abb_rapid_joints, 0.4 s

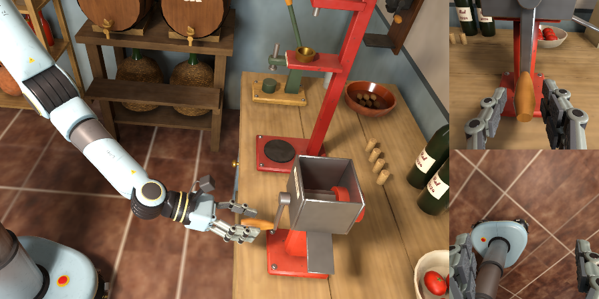R joints 29 0 86 0 -115 0, 516 -241 1059, 0 0 -100, 0 -100 0, 104. L joints 25 10 48 -77 -36 -83, 643 502 998, 69 68 -25, 71 -71 0, 42. Torso joints 662. Camera 871 154 1631, -49 51 -71, 67 74 7
T_ROB_R: MoveAbsJ [29.5,0.0,85.9,0.0,-115.2,0.0], vmax, fine, tool0;
T_ROB_R: g_MoveTo 104.0;
T_ROB_L: MoveAbsJ [25.3,10.4,48.2,-77.0,-36.2,-82.8], vmax, fine, tool0;
T_ROB_L: g_MoveTo 42.4;
Set_torso [662.0];

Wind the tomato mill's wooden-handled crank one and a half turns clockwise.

T_ROB_R: MoveAbsJ [29.5,0.0,85.8,0.0,-115.2,0.0], vmax, fine, tool0;
T_ROB_L: MoveAbsJ [25.4,10.4,48.1,-77.0,-36.2,-82.7], vmax, fine, tool0;
T_ROB_L: g_MoveTo 1.2;
